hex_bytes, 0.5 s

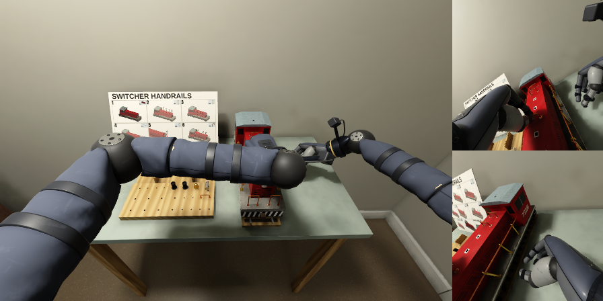R 228 485 485, -74 59 -31, -17 29 94, 4, tips 15 32 125, 16 60 125, 6 43 74, -10 40 66, -21 39 59. L 107 393 421, -1 92 40, 15 40 -90, 0, tips 15 -42 124, 17 -50 125, 7 -44 67, -10 -41 59, -22 -40 54. Base. Camera 1373, 0 65 76, 100 0 0

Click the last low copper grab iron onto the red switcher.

800800800800800800F458008008008008008008008008008008008008008008007E67F5754800800800FFF7F489281D7E4743825800803848801809838808819822800800800
